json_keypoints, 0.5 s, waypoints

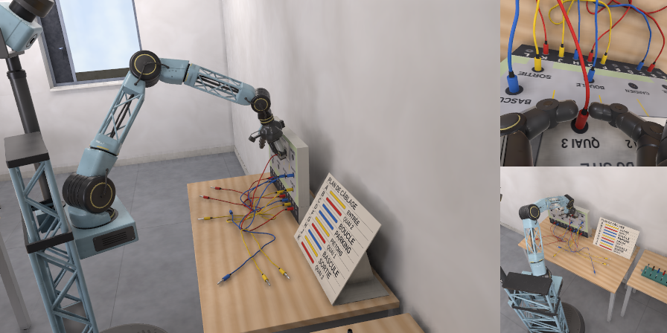R 849 -37 263, 31 4 -95, 17 98 10, 12, tips 0 -19 158, 30 124 158, 0 16 160, -30 123 159. Base. Camera -82 -1439 888, 45 81 -37, 86 -51 -7
{"arm": {"points": [812.3, -42.1, 377.4, 846.1, -52.9, 261.6, 851.7, -21.2, 264.8], "thumb": [0.0, -19.3, 158.4], "index": [30.3, 123.6, 158.0], "middle": [0.0, 16.4, 160.2], "ring": [-30.3, 122.7, 158.8]}, "base": [0.0, 0.0, 0.000]}

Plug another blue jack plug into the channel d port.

{"arm": {"points": [811.4, -40.9, 377.3, 845.3, -50.4, 261.6, 850.5, -21.0, 264.6], "thumb": [0.0, -18.5, 158.7], "index": [30.3, 124.9, 157.1], "middle": [0.0, 15.3, 160.2], "ring": [-30.3, 124.7, 156.8]}, "base": [-0.3, 0.0, 0.000]}
